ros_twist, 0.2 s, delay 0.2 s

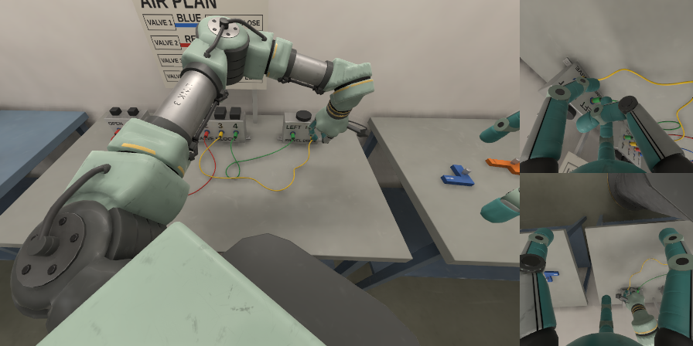R 363 -121 385, 0 0 -100, 0 100 0, 142, tips 0 -82 147, 71 41 147, -71 41 147. L 611 178 129, 29 19 -94, -78 -53 -34, 29, tips 0 -29 103, 17 -9 147, -17 -10 147. Base. Head 36 49. Camera 89 46 542, 52 39 -76, 59 -80 0

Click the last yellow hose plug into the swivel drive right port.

right_twist: {linear: {x: 0.000, y: 0.000, z: 0.000}, angular: {x: 0.00, y: 0.00, z: 0.00}}
right_gripper: {position: 0.142}
right_thumb: {thumb_x: 0.000, thumb_y: 0.000, thumb_z: 0.000}
right_index: {index_x: 0.000, index_y: 0.000, index_z: 0.000}
right_middle: {middle_x: 0.000, middle_y: 0.000, middle_z: 0.000}
left_twist: {linear: {x: -0.084, y: -0.057, z: 0.061}, angular: {x: 0.00, y: 0.00, z: 0.00}}
left_gripper: {position: 0.029}
left_thumb: {thumb_x: 0.000, thumb_y: 0.000, thumb_z: 0.000}
left_index: {index_x: 0.000, index_y: 0.000, index_z: 0.000}
left_middle: {middle_x: 0.000, middle_y: 0.000, middle_z: 0.000}
cmd_vel: {linear: {x: 0.000, y: 0.000}, angular: {z: 0.00}}
head: {pan: 0.00, tilt: 0.00}
